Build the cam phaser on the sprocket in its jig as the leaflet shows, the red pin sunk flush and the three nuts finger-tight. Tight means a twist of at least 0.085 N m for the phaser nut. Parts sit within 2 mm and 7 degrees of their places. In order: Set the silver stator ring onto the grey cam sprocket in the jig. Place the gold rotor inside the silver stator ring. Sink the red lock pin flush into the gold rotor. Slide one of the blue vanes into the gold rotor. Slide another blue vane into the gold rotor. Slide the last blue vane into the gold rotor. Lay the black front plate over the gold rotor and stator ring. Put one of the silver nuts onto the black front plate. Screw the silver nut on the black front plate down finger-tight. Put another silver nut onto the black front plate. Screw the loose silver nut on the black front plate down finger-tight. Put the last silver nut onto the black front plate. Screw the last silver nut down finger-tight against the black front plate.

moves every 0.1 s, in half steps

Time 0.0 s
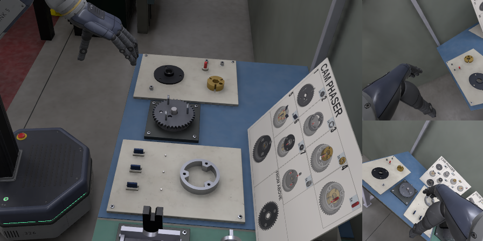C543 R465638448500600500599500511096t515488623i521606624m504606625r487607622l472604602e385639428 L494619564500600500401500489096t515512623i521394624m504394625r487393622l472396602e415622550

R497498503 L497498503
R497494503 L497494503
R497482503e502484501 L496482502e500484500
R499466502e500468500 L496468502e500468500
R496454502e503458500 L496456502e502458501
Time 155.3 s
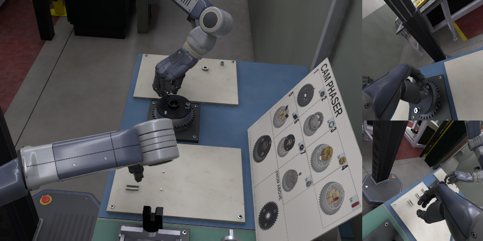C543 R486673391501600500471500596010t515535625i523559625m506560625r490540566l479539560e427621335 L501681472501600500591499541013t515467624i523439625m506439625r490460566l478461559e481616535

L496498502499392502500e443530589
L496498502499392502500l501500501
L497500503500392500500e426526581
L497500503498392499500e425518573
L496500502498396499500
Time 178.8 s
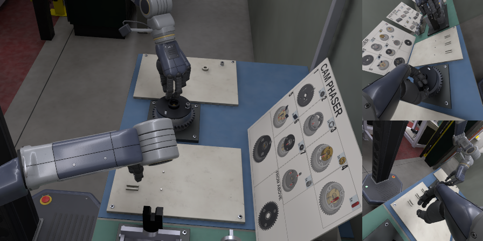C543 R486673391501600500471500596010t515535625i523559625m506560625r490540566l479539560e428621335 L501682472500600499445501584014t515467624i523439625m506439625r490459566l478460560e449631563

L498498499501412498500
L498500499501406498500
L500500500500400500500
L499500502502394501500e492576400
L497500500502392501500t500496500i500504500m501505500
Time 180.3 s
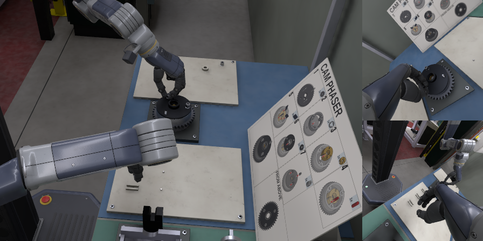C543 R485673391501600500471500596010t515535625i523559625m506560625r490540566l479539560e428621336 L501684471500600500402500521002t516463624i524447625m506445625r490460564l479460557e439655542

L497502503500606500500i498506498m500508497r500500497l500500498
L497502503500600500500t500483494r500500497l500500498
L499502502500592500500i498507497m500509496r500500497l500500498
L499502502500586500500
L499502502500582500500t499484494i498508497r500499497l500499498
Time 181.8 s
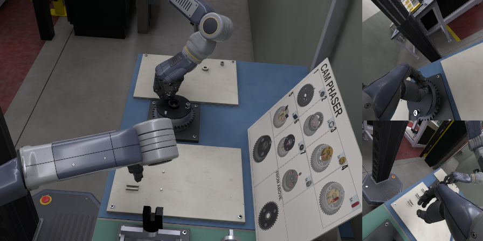C543 R486673391501600500471500596010t515535625i523559625m506560625r490540566l479539560e428621335 L501684472501600499599499510002t516463624i523446625m506445625r490458556l478459551e482616532

L498502499503610500500e532470411
L498502499501610498500i499507497m500508496
L498496499501582498500t499492498i499503499m500504499
L497488500503536500500t501500500i500499500m499500500
L497486500t501502500i500498500m499499500
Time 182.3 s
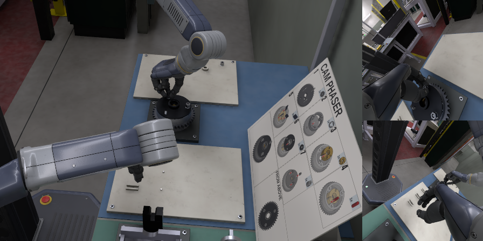C543 R486673391500600500471500596010t515535625i523559625m506560625r490540566l479539560e427621335 L501683472500600499584500446005t516464625i524445625m506443626r490458556l478459551e487611518

L497490500500502500500t500503500i500497500m500498499
Lt500504500i500496500m500496500
Li500495500m500496500r500501502l500500501
Lt500502500m500497500r500501504
L499500502500470500500l501502505e498502509
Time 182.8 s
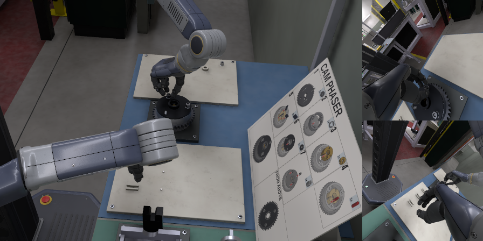C543 R486673391501600500471500596010t515535625i523559625m506560625r490540566l479539560e427621335 L501682471500600499585499448013t516468625i524440625m506439625r490459559l478459552e487610517

L497500503500426500500t499500500r500501506l500501503
L499500504500400500500l501503504e481522561
L499500504497392500500r500501505l501502503
L497498503497392500500r500500502l501501503e463530585
L496498505499392502500r500500502
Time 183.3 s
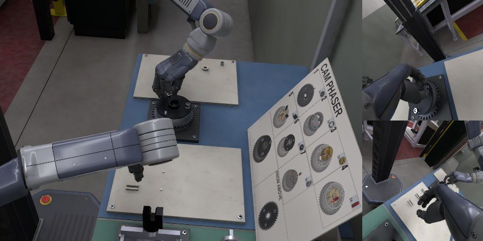C543 R486673391501600500471500596010t515535625i523559625m506560625r490540566l479539560e427621335 L501682472501600500591500541014t515468625i524440625m506439625r490460565l479462558e481617534

L496500505500392500500e444528592
L497500503500392500500l500499501
L496498502497392500500e429524581
L497498500498392499500
L496500502500396500500
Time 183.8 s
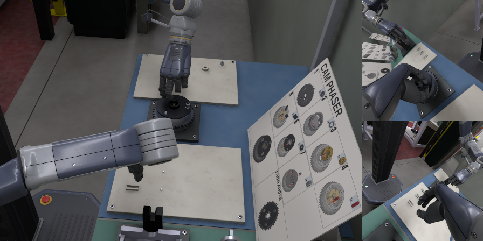C543 R486673391501600500471500596010t515535625i523559625m506560625r490540566l479539560e427621335 L501682472501600500511500599013t515468625i524440625m506439625r490460566l479461559e463623557

L496500502499406502500i500499500e440516541
L494500500497414500500e433552516
L496500499500414500500e433574494
L498498499500412500500
L498500499500408500500
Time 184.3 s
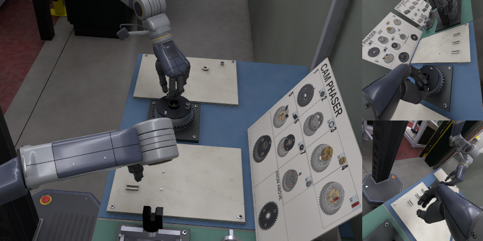C543 R486673391501600500471500596010t515535625i523559625m506560625r490540566l479539560e428621335 L501682472500600499432501574014t515468625i524439625m506439625r490460566l479461559e445637560

L497500500500402500500
L497500500502396501500
L498500499502392501500
L497502500503392500500t500494500i500504500m500505500e510558389
L495504503503394503500e546524408
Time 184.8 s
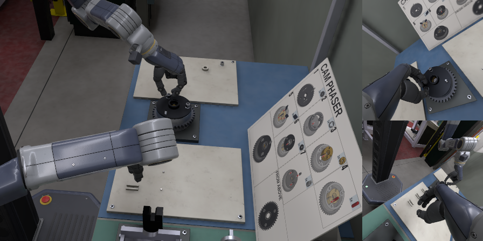C543 R486673391501600500471500596010t515535625i523559625m506560625r490540566l479539560e428621335 L501682471501600498402500483009t515465625i524440625m506441625r490460566l479461559e439658536

L496506502503416503500t500494500m500505500e557500435
L497510500503458500500i500504500m500505500
L497512503503488500500t500500499m501500500
L496510505i500504500
L496506502502522501500i500504500m500500499
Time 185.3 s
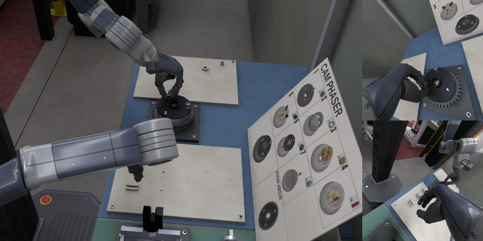C543 R486673391501600500471500596010t515535625i523559625m506560625r490540566l479539560e428621336 L501684471501600499410501457006t515465625i524445625m507443626r490460566l479461559e445658528

L497504503502562501500i500505500
L497502503502594501500t501491498i499502499m499505498r500500499
L496500505500606500500t501482494i498505497m499509496r500500497l500500497e480458602
L498500506500608500500t502476491i497507496m499512495l501500497
L498500506500604500500t500478491m499512494r500500497
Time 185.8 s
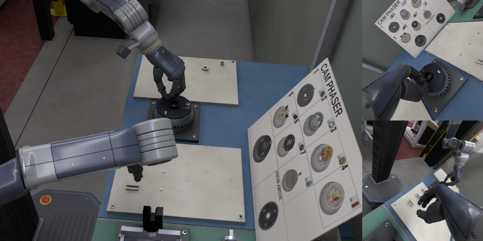C543 R485673391501600500471500596010t515535625i523559625m506560625r490540566l479539560e427621335 L500684471500600500410500545000t519460623i523449624m506443625r490460563l479461557e440650549

L500500506500600500500m499513494r500500497l501499498e542402582
L500500506500592500500t495483493i499507497m500512494l500500498
L500500506498582499500t493485494i499508497r500500497l500500498
L502500504498580499500t491487494r500500497l500500498
L502500504500582500500
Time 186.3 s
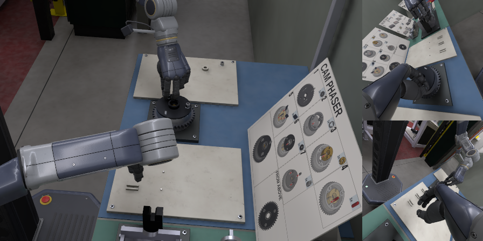C543 R486673391501600500471500596010t515535625i523559625m506560625r490540566l479539560e428621336 L500684472501600499472501596000t523456622i524448625m505445626r490460559l479460554e452627563

L503500503502586501500t495484492m500511494r500499497l500499498
L502500501502596501500
L502500501501602498500
L501500498500572500500t494487495r499499499l500499499
L500498500502530501500
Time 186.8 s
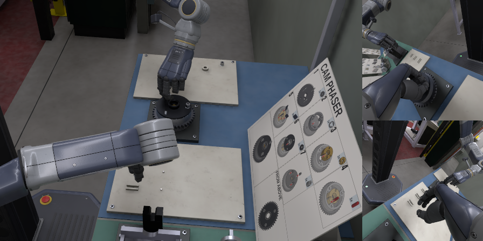C543 R486673391501600500471500596010t515535625i523559625m506560625r490540566l479539560e428621336 L501684472501600498545501589000t526451620i524446626m505448624r490459557l478459552e466624553

L499498502
Li497512495r500498499
Li497513495
hold
L499500502
L499502502
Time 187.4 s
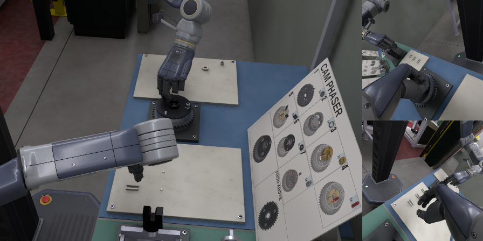C543 R486673391501600500471500596010t515535625i523559625m506560625r490540566l479539560e427621335 L501684472500600499546501589000t526451621i525443626m505451623r490457556l478458551e467624552

hold
L499502502i496515494m500502499
hold
hold
L500494503t494492496i498513495e504490501
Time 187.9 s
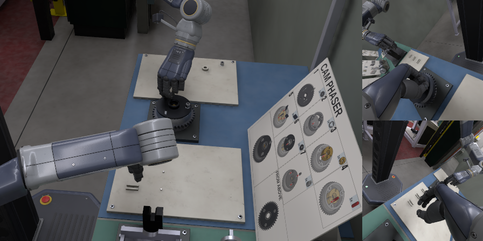C543 R486673391501600500471500596010t515535625i523559625m506560625r490540566l479539560e428621335 L501684472500600499546501589000t525449620i523444626m505455620r490457556l478458551e467624552

L500486503t493500500i499507497m500495503r500501502l501501502
L499488502t490512503i500499499m501488504r500502507l500501503
Lt490517504i500495499m501484504r500502506l500502505
Lt490516503i500496499m501485503
Lt492513503i500497500m501490503r500500502l500500502
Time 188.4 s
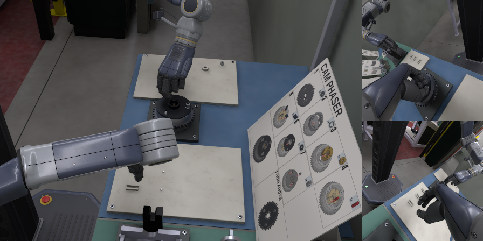C543 R486673391501600500471500596010t515535625i523559625m506560625r490540566l479539560e427621335 L501682472500600499546500589008t517464624i524440625m506440625r490459562l478460556e467622552

L497498500t497505501m501498501r500500502l501500502
Lt500501500m500501500r500500502
Lr500500502
L497498500r500500502l500500502
hold
Lr500501501
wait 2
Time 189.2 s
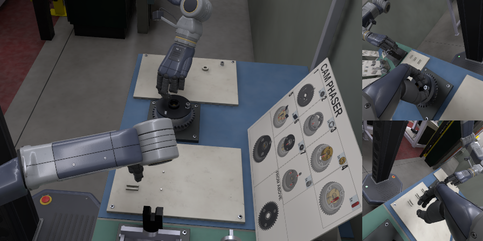C543 R486673391501600500471500596010t515535625i523559625m506560625r490540566l479539560e427621335 L501682472500600499546500589014t515467624i524439626m506438625r490460566l478460559e467622552

L499500502500454500500
L497500503500408500500e441510555
L496498505500400500500
L493498502499410502500e441528531
L496500499497414500500e431568506
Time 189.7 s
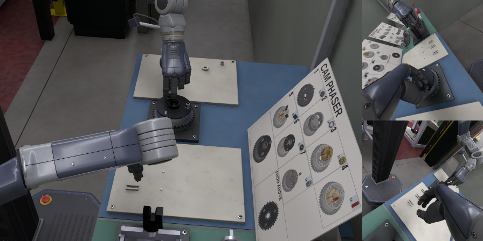C543 R485673392501600500471500596010t515535625i523559625m506560625r490540566l479539560e427621335 L501682472500600500478500598014t515468624i524439626m506439625r490460566l478460559e454626562

L500500497500412500500e435578489
L498498499500410500500
L497498500500406500500
L500500500500400500500
L500500500503394500500
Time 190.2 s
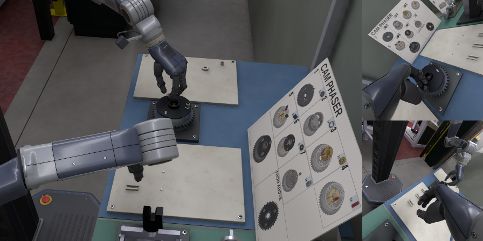C543 R486673391501600500471500596010t515535625i523559625m506560625r490540566l479539560e428621336 L501682472500600498411501545014t515468624i524439626m506439625r490460566l478460559e439648552

L499500502503390500500t500497500i500504500m500503500e500570391
L497502500502392501500t500496500i500506500m500505500e523546395
L496504502502398501500t500496500e554514414
L496508502502432501500t500496500i500506500m500505500
L496512502503474500500t500496500i500506500m500505500
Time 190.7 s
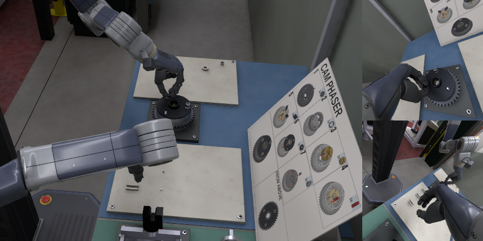C543 R486673391501600500471500596010t515535625i523559625m506560625r490540566l479539560e428621335 L501682471501600498410500457004t515464624i524445626m506444625r490460566l478460559e445658528

L495510503502494501500t500501500m500502500
L496508505502502501500t501492497i498503498m500502498
L497506503502536501500t501490496m500503497r500500498l501500498
L497504503502578501500t501487497i498505498m500505498r500500497
L497500503501602498500t501487497i499507498m500506499l501500497e469468596
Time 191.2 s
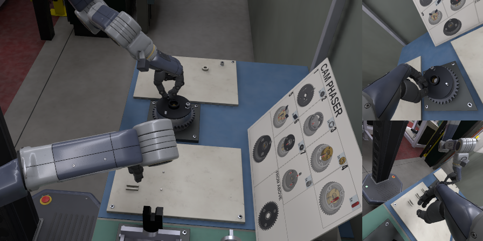C543 R486673391501600500471500596010t515535625i523559625m506560625r490540566l479539560e428621335 L501684471500600499402500482002t515463624i524447626m506445624r490460564l479460558e440658534

L497500503501610498500t501486496m500506498r500500497
L497504503500608500500t501485495i498508497m500506497r500500497l500500498
L499504502500604500500t500484494m500507496l500500498
L496504502500596500500
L496504502500588500500t499482493i497510496m499507497r500499498l500499498
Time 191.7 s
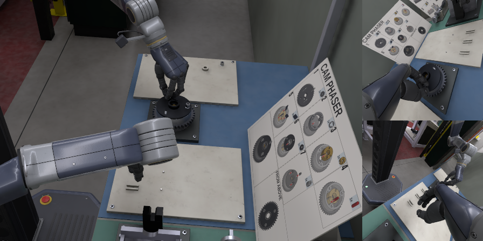C543 R486673392501600500471500596010t515535625i523559625m506560625r490540566l479539560e428621336 L501684472501600500431501572000t517462624i525447626m507446625r490460561l479460555e445637560

L496502502500582500500
L499502502500580500500t498481493i496512495m499508497r500499498l500499498
L500502500500582500500t500481492m500508496r500499498
L501500498500586500500
L500500497500596500500t498482492i497511495m500508496r500499498l500499499
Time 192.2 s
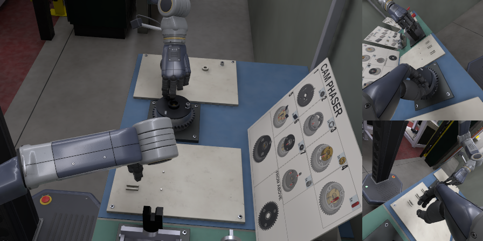C543 R486673392501600500471500596010t515535625i523559625m506560625r490540566l479539560e428621336 L501684473500600500502500600000t521457623i525448626m505449624r490459558l478459553e459624560

L498500496498596499500
L495500496498560499500
Lt495483492i495512495r499499499l500500499
L498498496
hold
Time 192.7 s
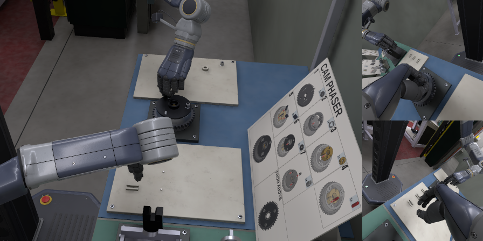C543 R486673392501600500471500596010t515535625i523559625m506560625r490540566l479539560e427621335 L501684473501600499545500589000t521455622i525448626m505458619r490458556l478458551e467623553

Lt497485493m500497502
Lt496492496i497507497m500493503r500501502l500501501
Lt495504500i499498499m501485505r500502507l501502505
Lt494511502i499492500m501481506r500502508l501502508
Lt494511502i500491500m501480507r500501507
